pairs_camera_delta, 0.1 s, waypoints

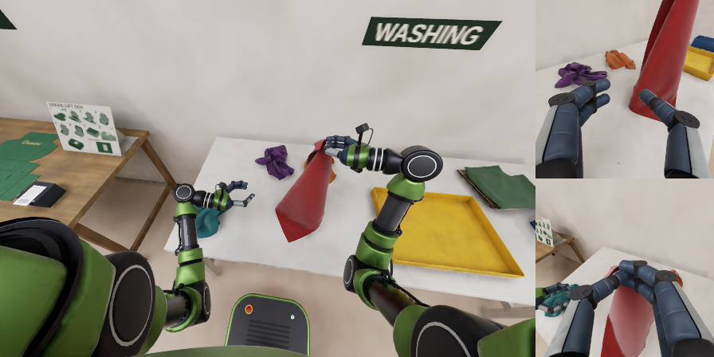R 195 -114 587, -40 -45 80, 91 -33 26, 0, tips 0 0 140, 12 1 143, -12 1 143. L -85 52 768, 79 -25 56, 56 65 -51, 40, tips 0 29 146, 12 -28 147, -12 -28 147. Base. Head 8 52. Camera 862, 0 -61 -79

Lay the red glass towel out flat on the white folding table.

R: position x=-21 y=-37 z=-44 rotation rx=+5.1 ry=-4.0 rz=-1.2 thumb thumb_x=+0 thumb_y=+17 thumb_z=-11 index index_x=+0 index_y=-17 index_z=-10 middle middle_x=+0 middle_y=-16 middle_z=-9 | L: position x=-21 y=+0 z=-16 rotation rx=+0.9 ry=-0.1 rz=-1.8 grip=+1 thumb thumb_x=+0 thumb_y=+0 thumb_z=+0 index index_x=+0 index_y=+0 index_z=+0 middle middle_x=+0 middle_y=+0 middle_z=+0 | base forward=+0 left=+0 turn_left=+0.0 | head pan=+0.3 tilt=-0.1
